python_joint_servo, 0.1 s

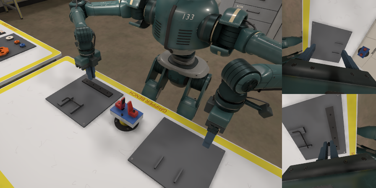R joints 78 63 -81 121 -96 91 147, 383 -256 903, 0 0 -100, -100 0 0, 9. L joints 99 67 -88 107 -84 99 -50, 428 330 1003, 1 0 -100, 100 0 1, 85. Torso joints 362. Base. Camera 825 345 1459, -60 -42 -68, -59 80 3
right.servo_j([1.358, 1.108, -1.415, 2.112, -1.671, 1.588, 2.572])
right.gripper.move(0.009)
left.servo_j([1.732, 1.168, -1.533, 1.860, -1.461, 1.727, -0.865])
left.gripper.move(0.085)
torso.move(0.362)
base.move(0.000, 0.000, 0.000)

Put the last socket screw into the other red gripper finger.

right.servo_j([1.375, 1.027, -1.404, 2.101, -1.659, 1.618, 2.639])
right.gripper.move(0.000)
